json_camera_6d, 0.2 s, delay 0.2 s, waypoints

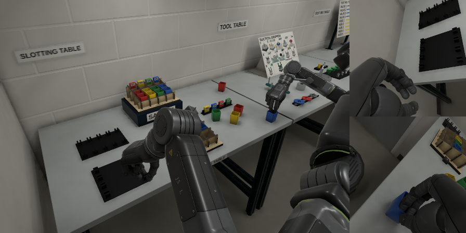R 517 -32 1135, 1 85 53, -77 34 -54, 0, tips 15 41 124, 24 55 125, 6 54 125, -10 40 63, -21 39 57. L -77 151 573, 1 85 53, 87 25 -42, 10, tips 15 -34 125, 24 -59 125, 6 -59 126, -10 -40 66, -21 -39 60. Base. Camera 634, -1 -85 -53
{"right": {"position": [0.517, -0.032, 1.135], "rotation": [0.640, 0.402, -0.655, -0.768, 0.345, -0.540], "gripper": 0.000, "thumb": [0.015, 0.041, 0.124], "index": [0.024, 0.055, 0.125], "middle": [0.006, 0.054, 0.125], "ring": [-0.010, 0.040, 0.063], "little": [-0.021, 0.039, 0.057]}, "left": {"position": [-0.077, 0.151, 0.573], "rotation": [0.492, -0.465, 0.736, 0.870, 0.252, -0.423], "gripper": 0.010, "thumb": [0.015, -0.034, 0.125], "index": [0.024, -0.059, 0.125], "middle": [0.006, -0.059, 0.126], "ring": [-0.010, -0.040, 0.066], "little": [-0.021, -0.039, 0.060]}, "base": [0.000, 0.000, 0.000]}

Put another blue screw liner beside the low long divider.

{"right": {"position": [0.517, -0.074, 1.109], "rotation": [0.644, 0.395, -0.655, -0.765, 0.350, -0.541], "gripper": 0.000, "thumb": [0.016, 0.056, 0.119], "index": [0.023, 0.049, 0.123], "middle": [0.005, 0.047, 0.122], "ring": [-0.010, 0.040, 0.059], "little": [-0.021, 0.039, 0.054]}, "left": {"position": [-0.077, 0.152, 0.573], "rotation": [0.492, -0.466, 0.735, 0.870, 0.252, -0.423], "gripper": 0.010, "thumb": [0.015, -0.035, 0.124], "index": [0.024, -0.059, 0.125], "middle": [0.007, -0.059, 0.125], "ring": [-0.010, -0.040, 0.065], "little": [-0.022, -0.039, 0.059]}, "base": [0.000, -0.001, 0.001]}
